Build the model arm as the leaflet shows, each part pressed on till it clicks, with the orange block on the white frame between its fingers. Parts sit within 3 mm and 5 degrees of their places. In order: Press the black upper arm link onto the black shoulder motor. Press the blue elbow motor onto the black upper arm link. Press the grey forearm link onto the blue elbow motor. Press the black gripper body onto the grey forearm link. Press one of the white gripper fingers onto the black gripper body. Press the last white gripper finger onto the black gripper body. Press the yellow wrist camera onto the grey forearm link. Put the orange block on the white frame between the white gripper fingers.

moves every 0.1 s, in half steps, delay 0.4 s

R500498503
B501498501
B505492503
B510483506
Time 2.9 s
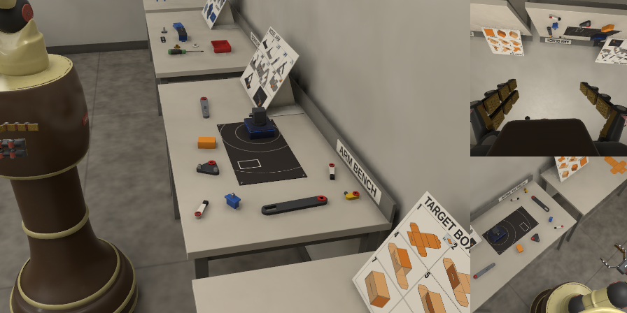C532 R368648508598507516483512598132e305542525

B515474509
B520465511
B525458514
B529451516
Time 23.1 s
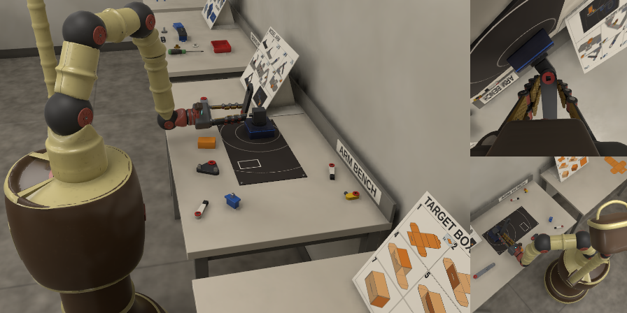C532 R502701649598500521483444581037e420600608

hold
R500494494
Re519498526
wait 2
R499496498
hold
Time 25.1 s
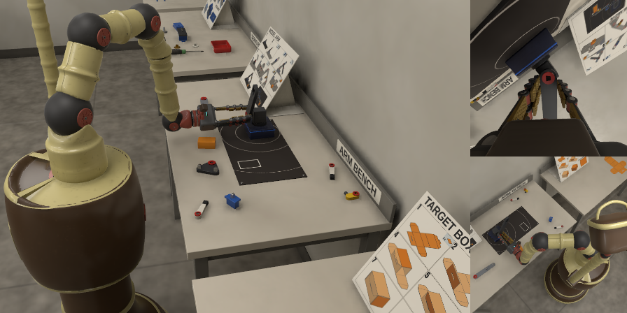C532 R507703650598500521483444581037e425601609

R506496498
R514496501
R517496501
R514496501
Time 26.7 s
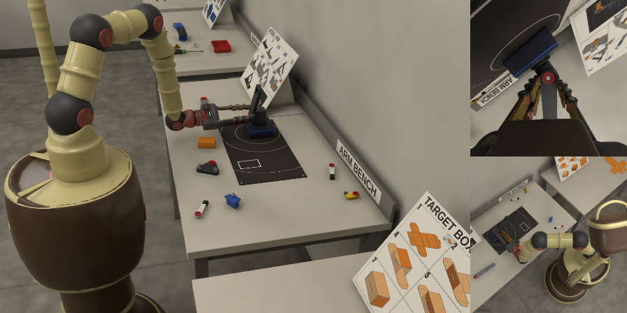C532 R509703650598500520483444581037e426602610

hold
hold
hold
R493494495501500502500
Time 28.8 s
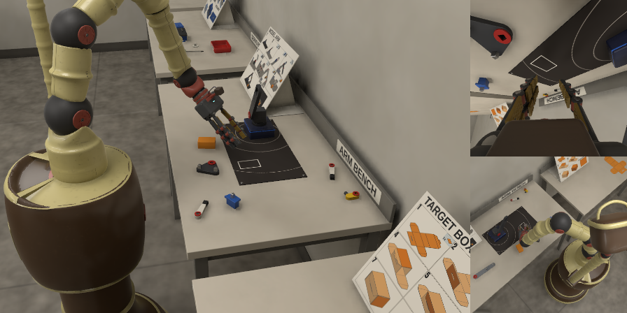C532 R499703598557576470550497586050e425557578

R490494384520516533500
R492496386522516529500
R490498390522516523500
R491500397523514517500
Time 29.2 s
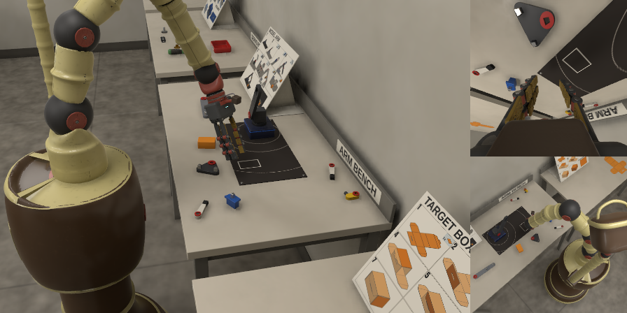C532 R497702576527592472559507580050e430550562

R490502408520514511500
R493504421518512508500
R496506443512510505500
R496508461510508502500
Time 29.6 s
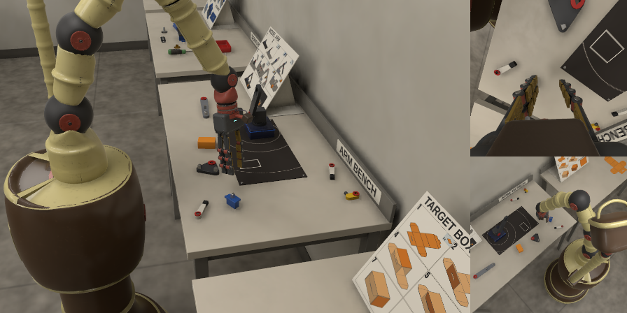C532 R496702554507599485567506574050e434547546

R497506479507506502500
R498502489504504502500
hold
hold
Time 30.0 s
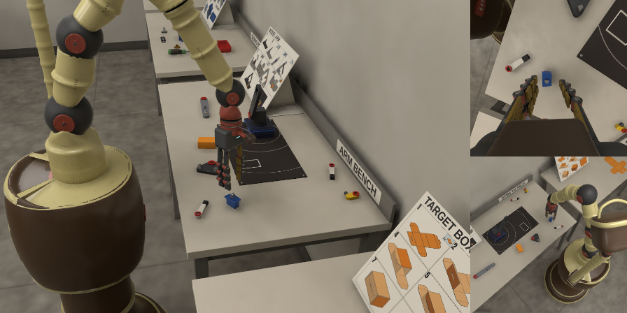C532 R496703539501600497572501569050e436547536

R497498500
hold
hold
hold
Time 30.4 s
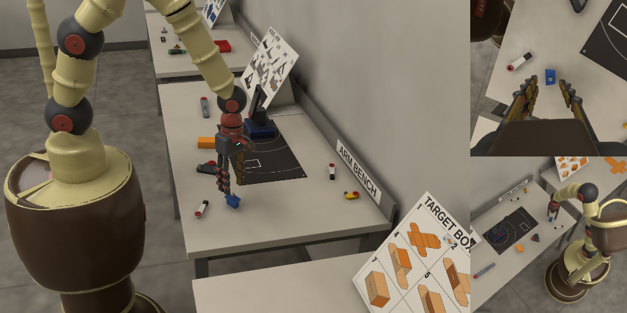C532 R495704537500600500574500567050e437548535

hold
R498498501
hold
hold
R497496500
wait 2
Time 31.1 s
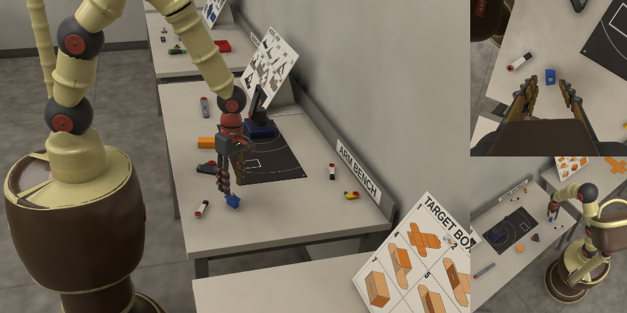C532 R495705537500600500574500567050e437548535

R501510502
R504524502500502500500
R504538502
R501542502
R498536501
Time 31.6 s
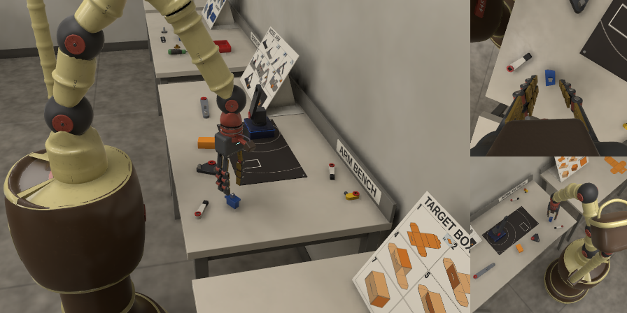C532 R495705538500600500574500567050e437548535

R497524500
R499510498
hold
hold
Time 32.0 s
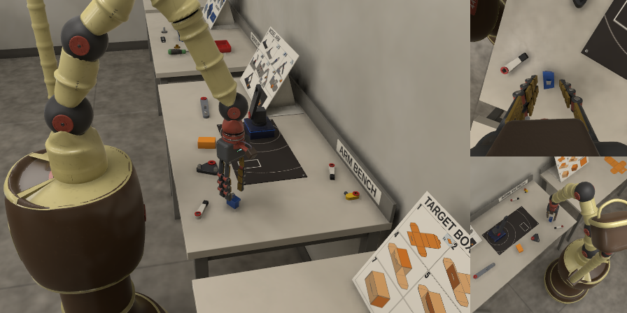C532 R496713538499600500574501567050e444553536

hold
R498498501500500500487
hold
R499498498
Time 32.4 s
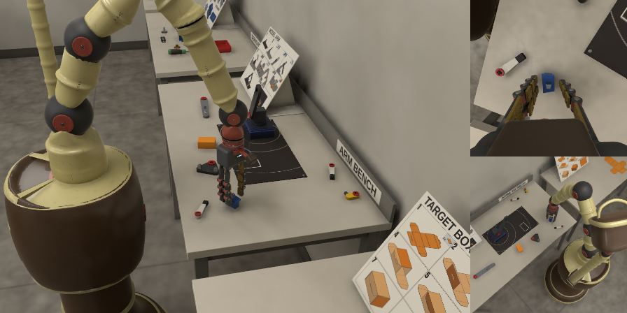C532 R496715538500600500574500567050e445554536

R499498498
hold
hold
R499498498502500499463
hold
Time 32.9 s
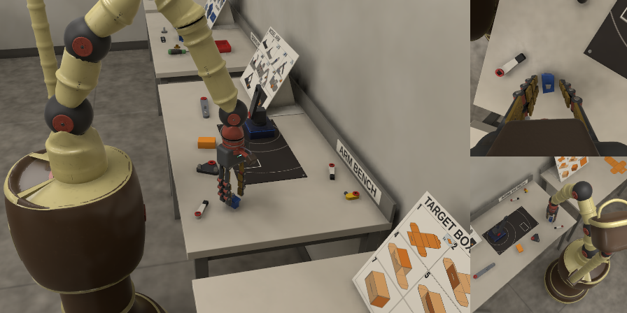C532 R496715538500600500574500567045e446554536

hold
R497496500
hold
hold
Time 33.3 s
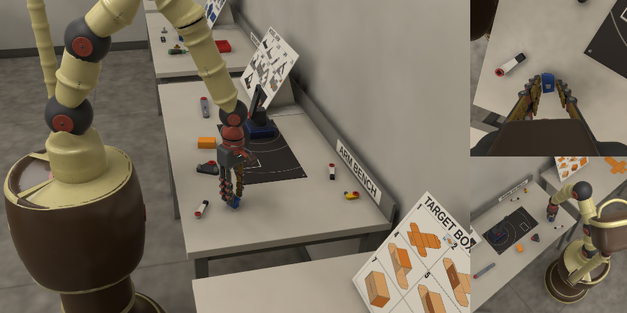C532 R496716538500600500574500567031e446554536

hold
hold
R500490500497500500500
R500480503
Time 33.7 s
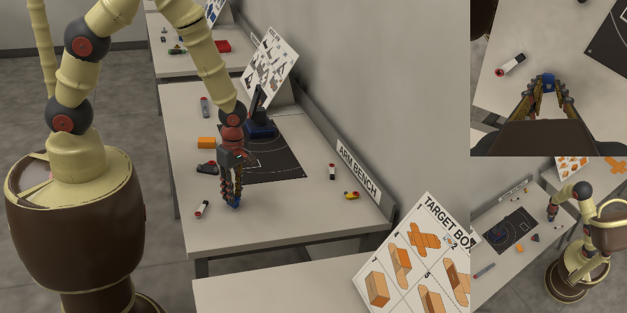C532 R496715538500600500574500567027e445554536

R499466517493496495500
R499456533489492494500
R500446555481488490500
R503442574477484485500
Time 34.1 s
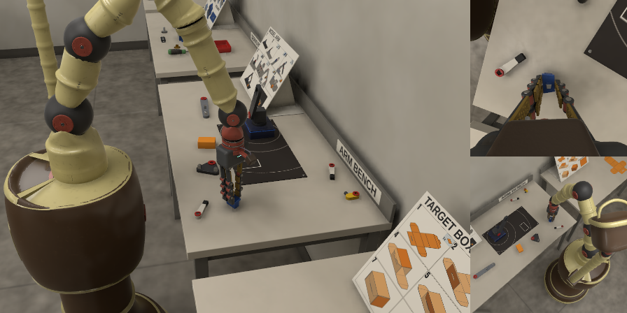C532 R496715538500600499574500567027e444553536

R506444590473480478500
R507448600472478474500
R509450603471478467500
R509448603475476461500
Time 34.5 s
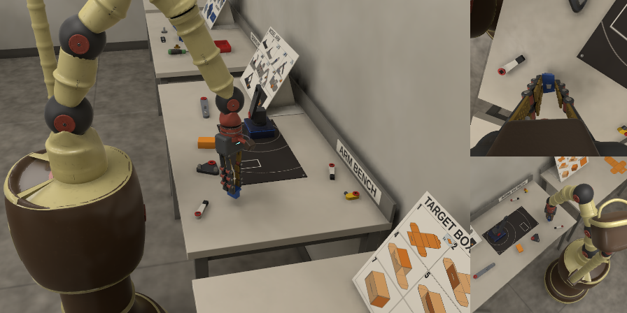C532 R497706546506599490570503571027e435548545

R508450601479474454500
R509450603485472449500e455510552
R506450605491472444500e461512552
R503450605499472440500
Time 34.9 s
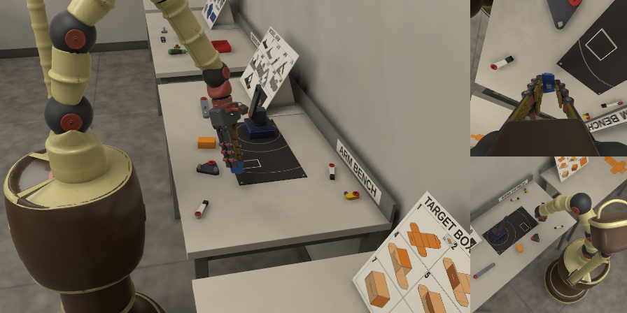C532 R498696567528592473559506580027e424546558

R500450608509474437500
R498450608518472438500
R496454606526472438500
R499458601531472441500
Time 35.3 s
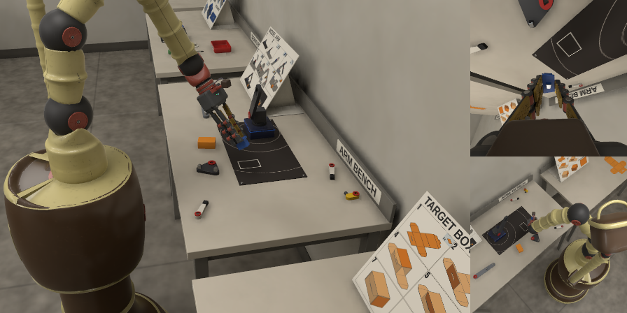C532 R499686588563573473544496590027e414548567

R500464589534472444500
R503468577535474449500
R504476554530478458500
R507482536525482468500
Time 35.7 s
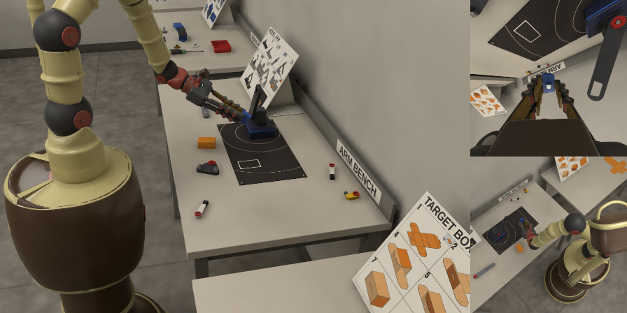C532 R499677610591541494520471594027e410556576

R507490515517486477500
R505494503511492485500
hold
R500496494502500499500
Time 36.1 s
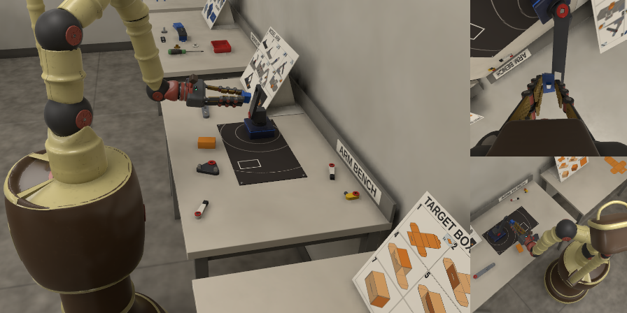C532 R500672625598510515492449586027e414567584

hold
hold
hold
hold
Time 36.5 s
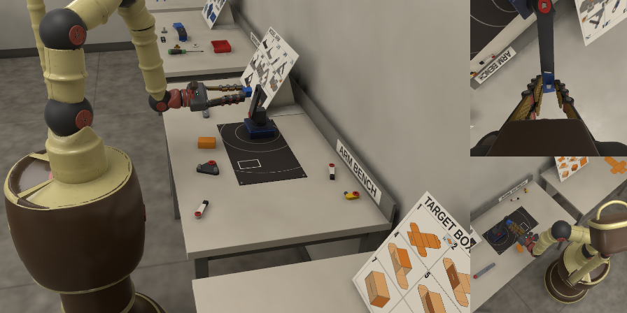C532 R501671627598500521482444581027e416571586

hold
R502496496
hold
hold
R497496497
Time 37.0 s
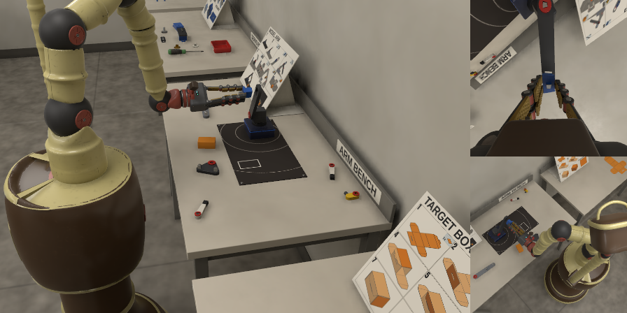C532 R501671627598500521483444581027e416571586

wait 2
R503496497
R510494499
R515494503
R518494503
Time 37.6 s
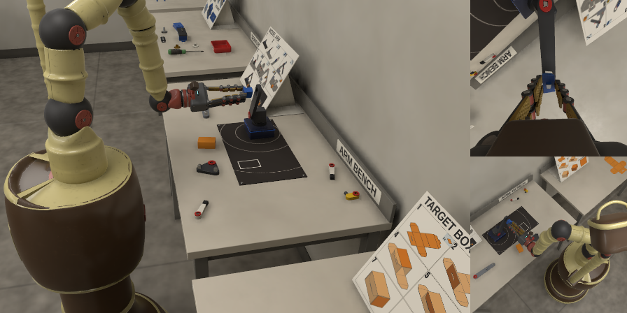C532 R501671627598500521483444581027e416571586

R515494503
R513494500
R507496499
R506496498
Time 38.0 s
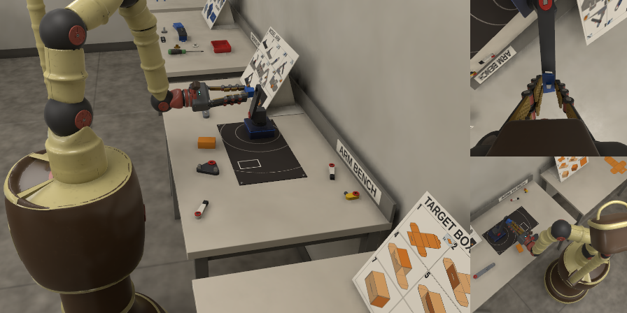C532 R503671627598500521483444581027e418571586

hold
R500496497
hold
hold
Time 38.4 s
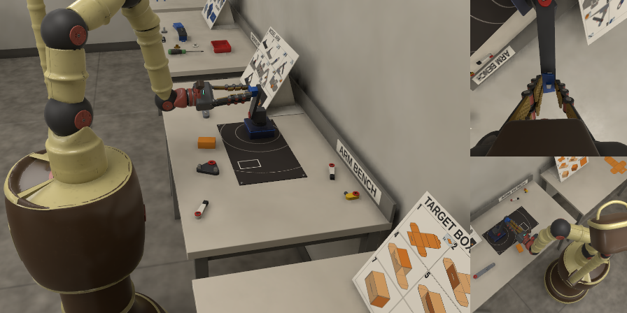C532 R506671628598500521483444581027e419571585

hold
hold
R497496497
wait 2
R508496501
R521496503
R530496504
R527496503
R514496501
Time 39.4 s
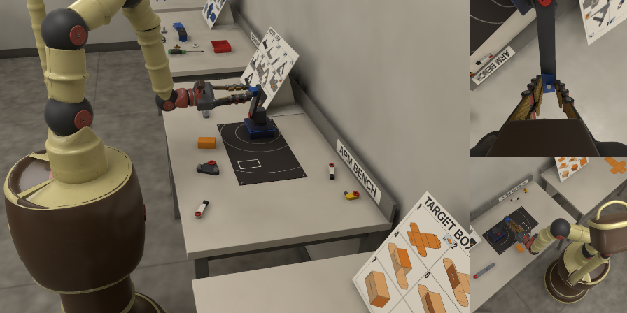C532 R507671628598500521483444581027e419571585

hold
hold
R499496498
R492496497
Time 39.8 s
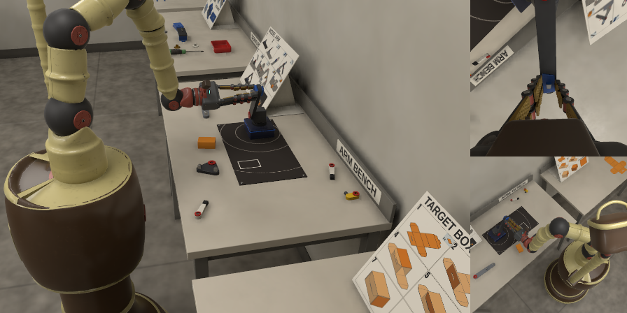C532 R511671629598500521483444581027e422572585

hold
hold
R493494495500500500515
R493496495500500500513
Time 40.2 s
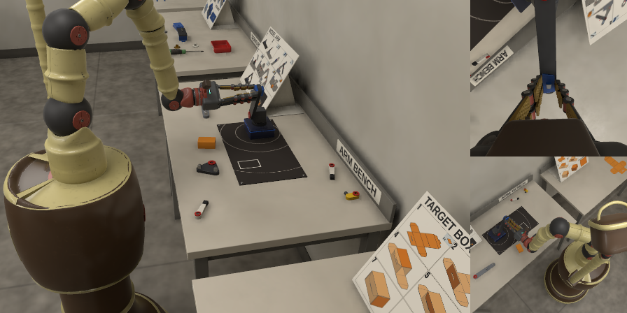C532 R511671629598500521483444581027e421572585

hold
hold
hold
hold
hold
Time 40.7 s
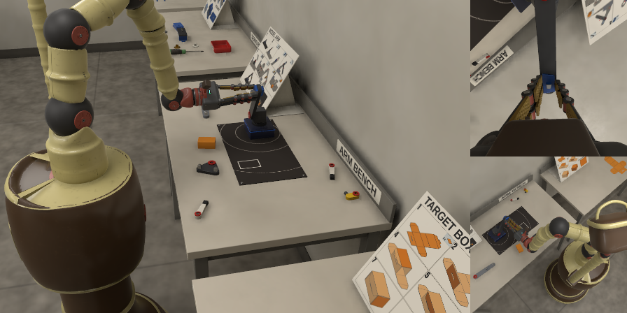C532 R511671629598500521483444581027e421572585

hold
R499496498
hold
hold
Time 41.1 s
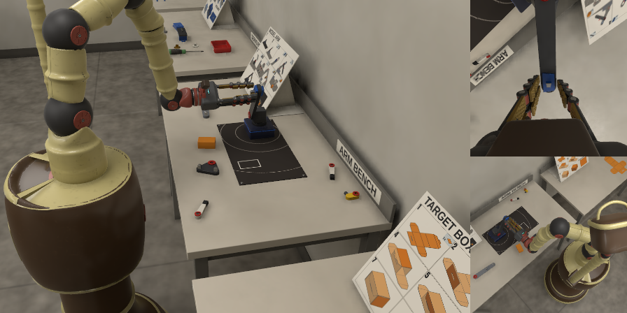C532 R510671629598500521483444581040e421572585

R492496497
R485496497501500502500
R474500504499504508500
R465504514497508515500
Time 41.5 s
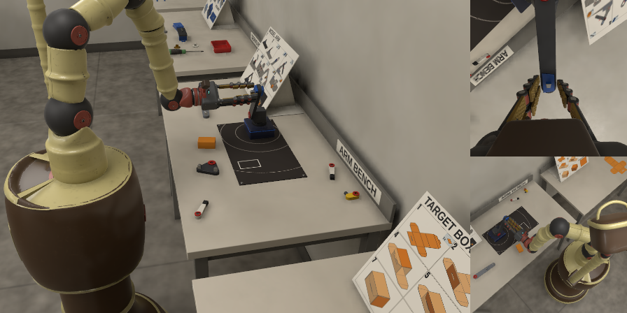C532 R510671629598500521483444581040e421572585

R458510536498514525500
R455516555499518533503
R457522576501522538500
R461530589504526541506
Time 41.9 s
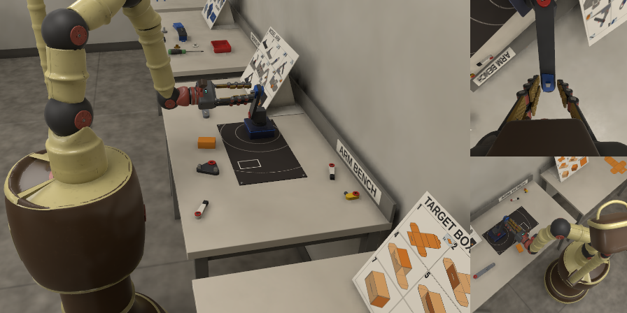C532 R506671630598506519488444582040e417569586

R463532598509526545500
R463534598512526545509
R462532594518526545500
R459536593521528546503
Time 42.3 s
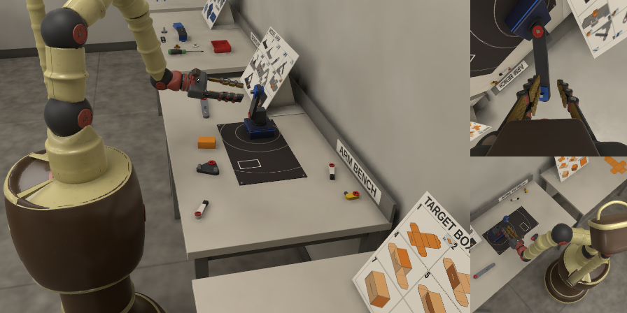C532 R497677644596529504514444581040e409566592

R459536593523530546500
R459538593525532547503
R458538592526534549500
R455538592526536549500
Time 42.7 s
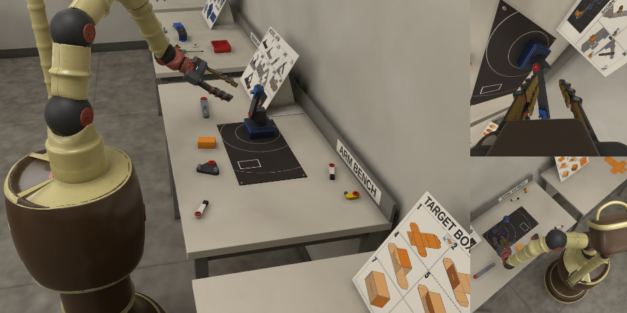C532 R490684665582557492546445570052e408568602

R452536591526534549500
R452536591525534547500
R453534590522530544500
R455534592520526541500
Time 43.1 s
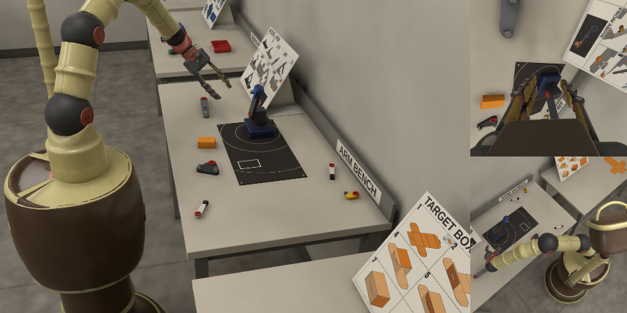C532 R481693685556582487576455546055e411575612

R458532589517522538500
R461530586516516534500
R467530576512510529500
R473526563510504523500
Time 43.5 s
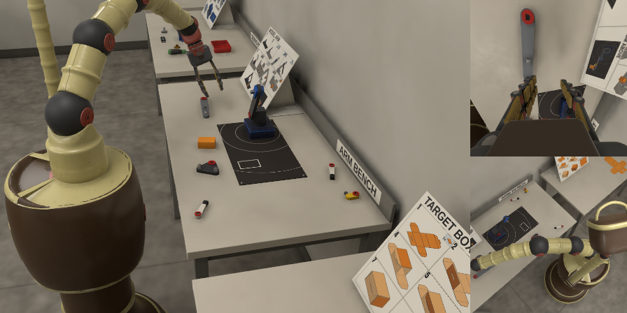C532 R471700705527596491594476522055e417587621

R481524543507502518500
R488518526505500512500
R495512510
R496504501503500503500
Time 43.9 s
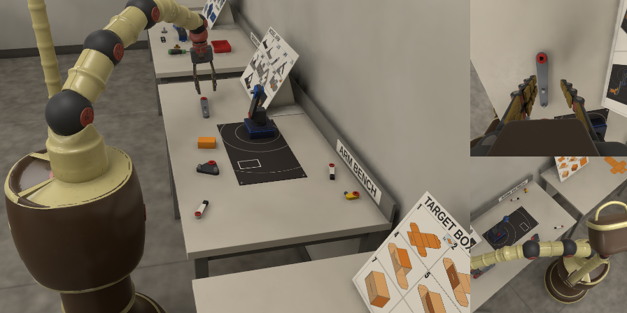C532 R464707722506600497599494513055e422603629

R497500497
hold
hold
hold
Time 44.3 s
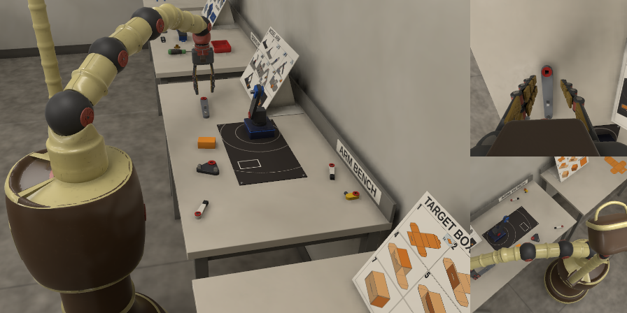C532 R462710726500600500599500513055e423610632

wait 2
R498496494
hold
R498496494
hold
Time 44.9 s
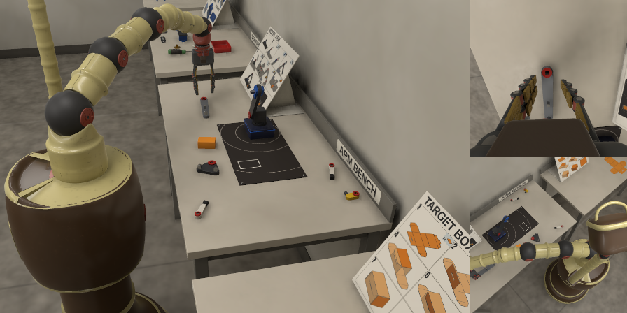C532 R462710726500600500599500513055e423610632

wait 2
R497508497500498500500
R495524497
R493540498
R493546498
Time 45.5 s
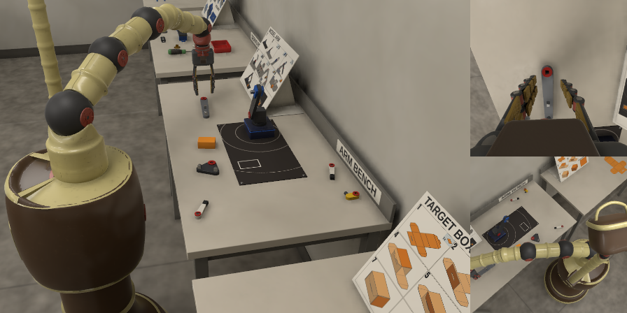C532 R462710726500600500599500513055e423609631

R496538498
R497524497
R499508496
hold
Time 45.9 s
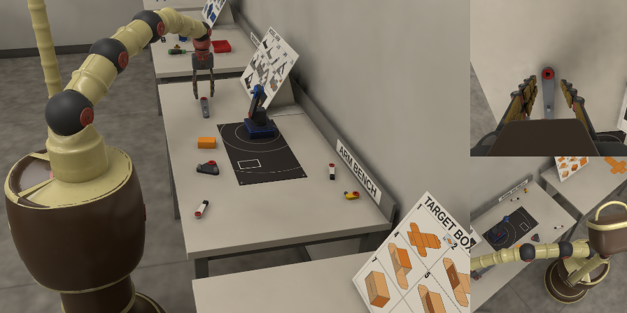C532 R461718726500600500599500514055e423614633

hold
hold
hold
R497498497500500500487
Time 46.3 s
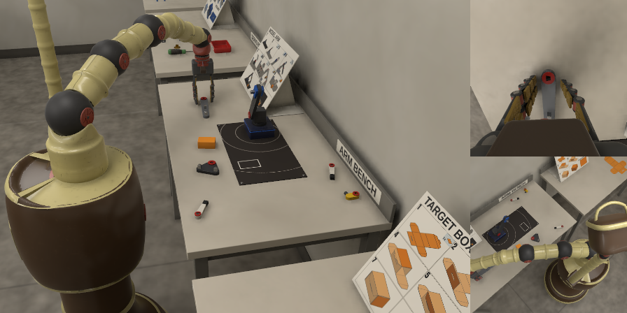C532 R461722726500600500599500514055e423616633

R496500495500500500460
R496498495500500500460
R499496496500500500460
R499494496500500500460
R499496496500500500460
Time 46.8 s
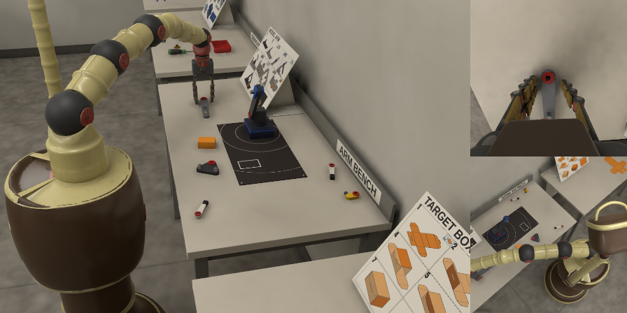C532 R461722726500600500599500514055e423616633

R497496497502500499464
hold
hold
hold
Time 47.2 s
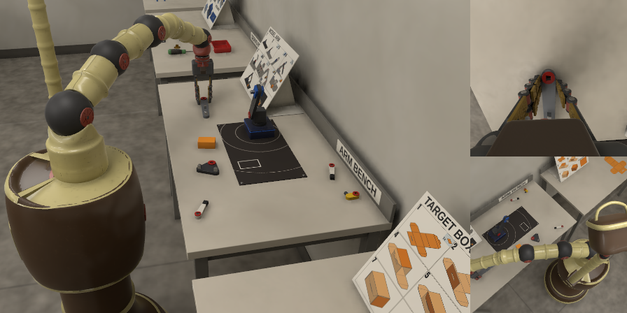C532 R461722726500600499599500514033e423616633

hold
R499488496500502500500
R499480490499504498500
R505466478499510496500
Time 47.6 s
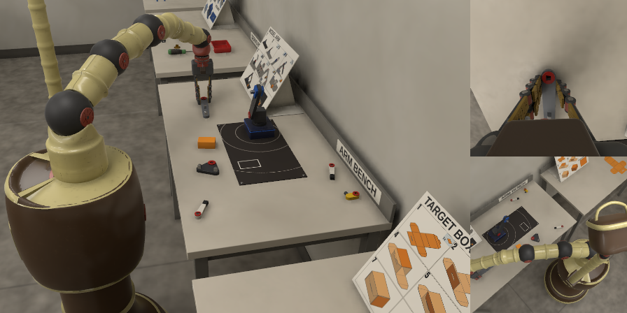C532 R461722726500600500599500514032e423616633

R509460461498518489500
R519450439494526481500
R524446421492534475500
R533448406493538467500
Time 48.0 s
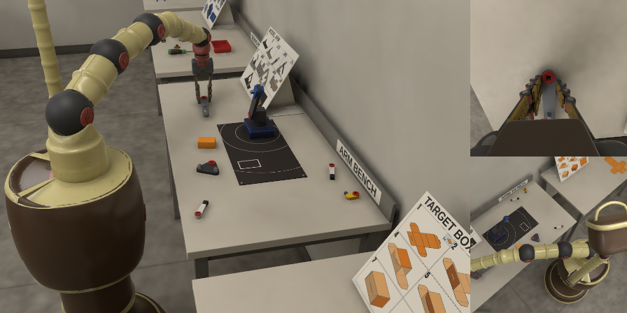C532 R462720725501600499599499511032e423612632

R537452399492540460500
R540456397491538453500
R543454397494536447500
R543452397497530442500
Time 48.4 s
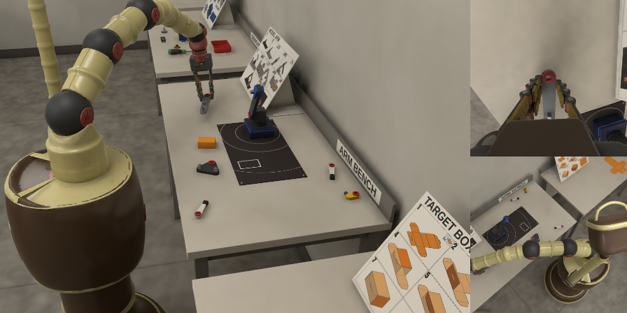C532 R467710710517598494598483490032e420595625

R542448398503524439500
R539448398506516439500
R539448398509510443500
R536448398511504446500
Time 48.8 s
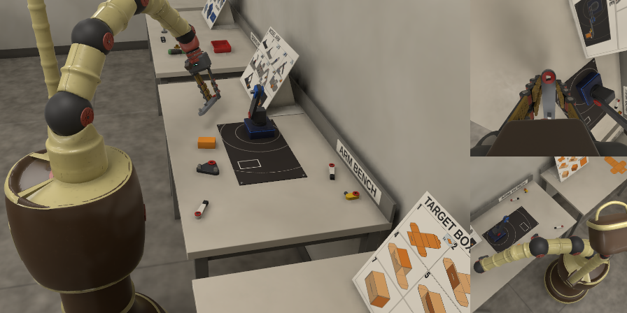C532 R476702690546587485581451468032e413582617

R533450398514500449500
R532452396515496453500
R530452397516492457500
R530452397516488460500
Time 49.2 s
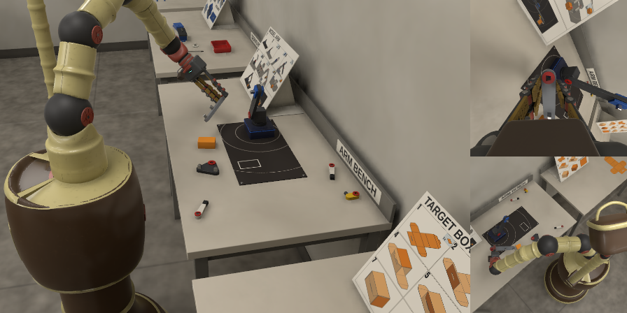C532 R484693670575565485555427459032e407574607

R530456397516486460500
R530458400517484462500
R530462406516484463500
R529466417515484466500
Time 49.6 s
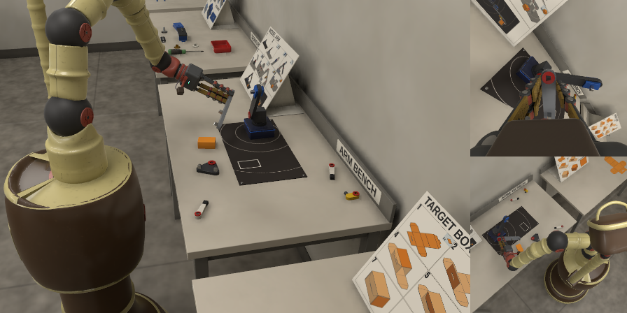C532 R490684650591541496534419452032e406569595

R527472430514484470500
R522478449512486474500
R517484467509490479500e531524497
R510488481505494485500e526520506
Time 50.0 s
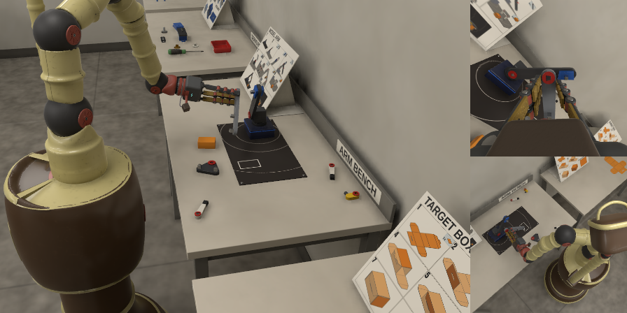C532 R497676631598518511521418446032e408569584

R506492489505496490500
hold
hold
R499496496499500498500
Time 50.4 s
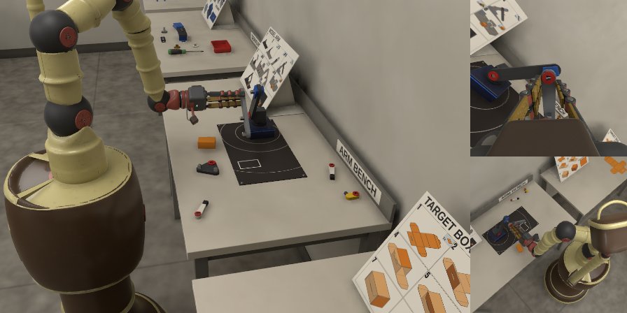C532 R501673624598503519514420442032e414573581

hold
hold
R504496499
R510496499
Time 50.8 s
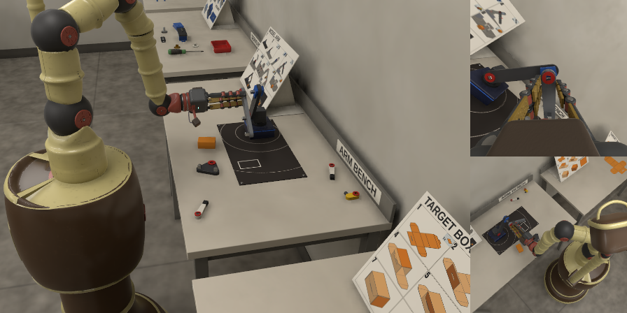C532 R501673623598500520512420441032e415574581

R517496501
R520498501
R517496501
R513496500
